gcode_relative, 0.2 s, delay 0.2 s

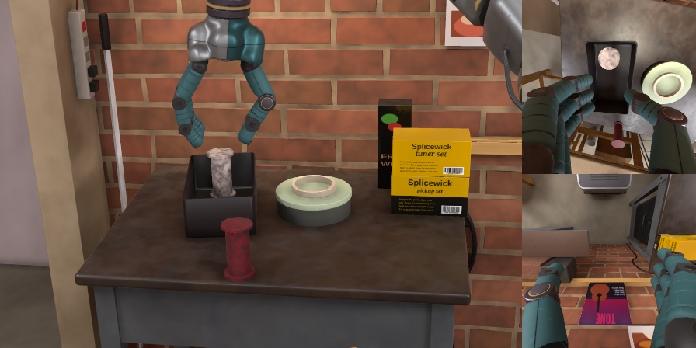R 715 46 1234, -1 0 -100, 0 100 0, 202, tips 0 -119 232, 37 116 235, 0 116 235, -37 116 235. L 666 776 1115, -1 11 -99, 18 -98 -11, 68, tips 0 49 232, 37 -47 234, 0 -47 235, -37 -47 234. Camera -937 387 1690, 91 18 -38, 17 -98 -4

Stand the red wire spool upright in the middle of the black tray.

T1 G91 G1 X0.2 Y0.2 Z-0.3
T2 G91 G1 X-45.7 Y-14.9 Z-1.1 A0.0 B-0.3 C1.6 S68.0
